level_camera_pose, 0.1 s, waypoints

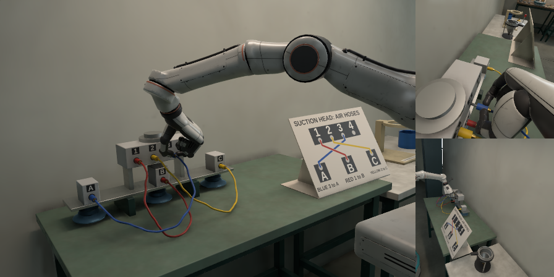R -127 317 1180, -37 89 25, 83 20 52, 0, tips 24 51 154, 26 80 157, 9 64 89, -14 61 79, -31 59 72. Base. Camera 490, -1 21 98, 100 4 0
R468579545463589525583520552000t500500500i500500500m500500500r500500500l500500500 B500500500

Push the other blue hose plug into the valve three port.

R468579545462589525582520553000t504524487i505477486m500501499r500501499l501500500
